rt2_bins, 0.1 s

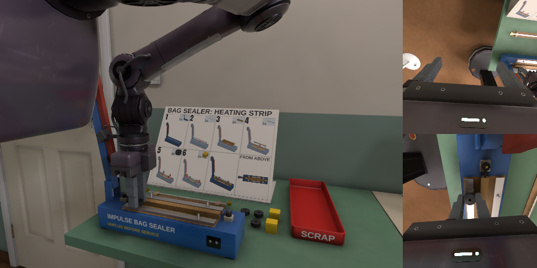R 334 -24 86, 0 -1 -100, 100 3 0, 23. L 494 289 347, 0 0 -100, 0 -100 0, 110. Base. Camera -130 -348 341, 92 33 -18, 34 -94 0

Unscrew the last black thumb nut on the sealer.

0 128 128 128 128 128 167 211 128 128 128 128 128 128 0 128 128 128
